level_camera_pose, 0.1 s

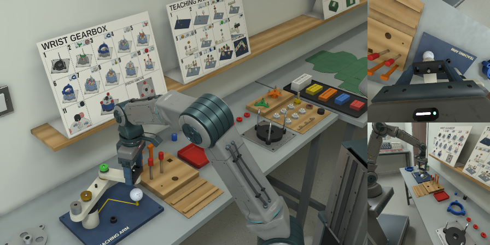R -159 838 1024, 0 100 0, -28 0 -96, 77. Base. Camera 989, 0 54 84, 100 0 0
R460709506500600500472500404077 B500500500

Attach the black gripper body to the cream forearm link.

R460710506500600500472500404067
